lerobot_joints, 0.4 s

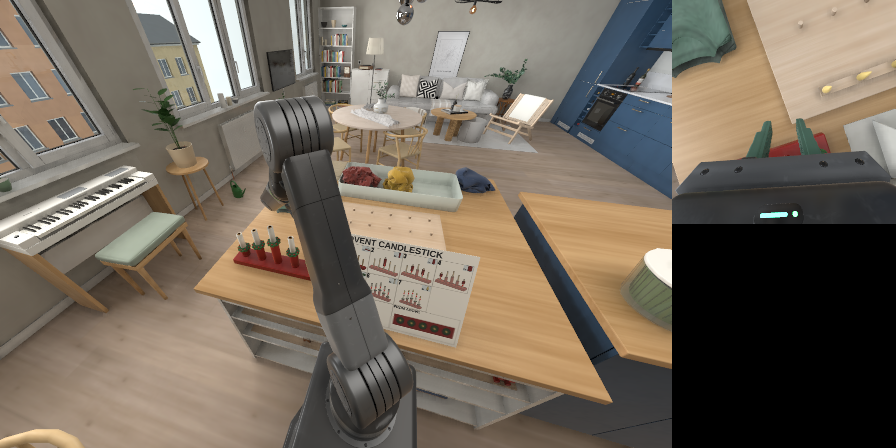R joints -44 42 86 -26 43 -104, 553 304 187, 35 -9 -93, -24 -97 0, 34. Torso joints 544. Base. Head 15 40. Camera -86 24 755, 74 19 -65, 25 -97 0
{"j1.pos": -44.2, "j2.pos": 42.2, "j3.pos": 86.1, "j4.pos": -26.2, "j5.pos": 43.2, "j6.pos": -103.7, "grip.pos": 31, "t1.pos": 543.7, "forward.pos": 0.0, "left.pos": 0.0, "turn_left.pos": 0.0, "pan.pos": 14.7, "tilt.pos": 40.1}

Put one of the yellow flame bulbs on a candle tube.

{"j1.pos": -33.8, "j2.pos": 40.6, "j3.pos": 91.2, "j4.pos": -21.4, "j5.pos": 39.8, "j6.pos": -111.4, "grip.pos": 30, "t1.pos": 543.7, "forward.pos": -0.1, "left.pos": 0.0, "turn_left.pos": 0.0, "pan.pos": 14.5, "tilt.pos": 40.1}
